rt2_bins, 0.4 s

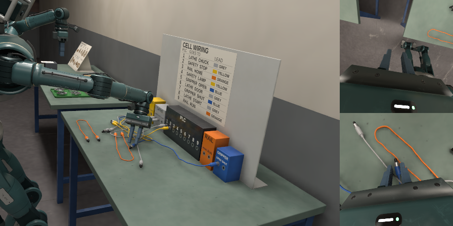R 527 -248 31, -35 -37 -86, -72 70 -1, 21. L 328 360 314, 0 0 -100, 0 -100 0, 28. Base. Camera 10 -1421 572, 48 82 -29, 87 -47 11

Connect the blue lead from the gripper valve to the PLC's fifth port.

0 128 128 117 128 128 128 206 128 128 128 128 128 128 190 128 128 128
